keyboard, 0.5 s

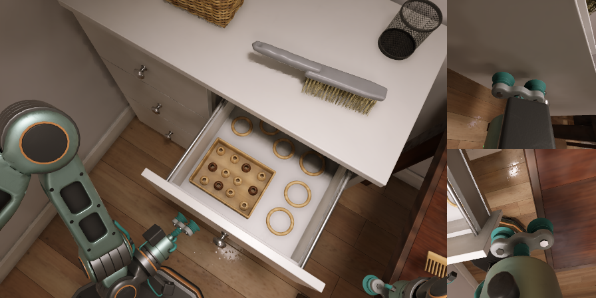R 285 575 -68, 0 100 0, 84 0 -54, 40. L -73 701 65, 68 24 69, 64 -64 -41, 40. Camera 1381, 1 95 32, 100 -1 0

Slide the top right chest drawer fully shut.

L> r1 w2 i1 q2 l1
